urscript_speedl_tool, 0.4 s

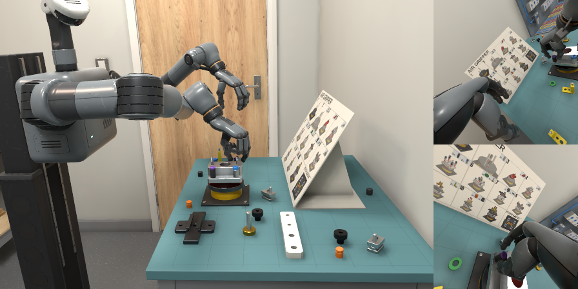R 40 355 1051, 1 100 -1, 91 -1 -42, 12, tips 17 27 123, 25 66 125, 6 44 75, -13 40 67. L 41 245 1339, 0 100 0, -86 0 50, 60, tips 17 -8 124, 27 -84 125, 6 -85 125, -16 -85 121. Base. Camera 467, -2 28 96, 100 6 0

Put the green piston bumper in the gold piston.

speedl(in_tool([-0.002, -0.001, -0.074, 0.00, 0.00, 0.00]), a=5) # right
rq_move(224) # right
set_thumb([0.000, 0.000, 0.000]) # right
set_index([0.000, 0.000, 0.000]) # right
set_middle([0.000, 0.000, 0.000]) # right
set_ring([0.000, 0.000, 0.000]) # right
speedl(in_tool([0.000, 0.000, 0.000, 0.00, 0.00, 0.00]), a=5) # left
rq_move(98) # left
set_thumb([0.000, 0.000, 0.000]) # left
set_index([0.000, 0.000, 0.000]) # left
set_middle([0.000, 0.000, 0.000]) # left
set_ring([0.000, 0.000, 0.000]) # left
set_base([0.000, 0.000, 0.000])
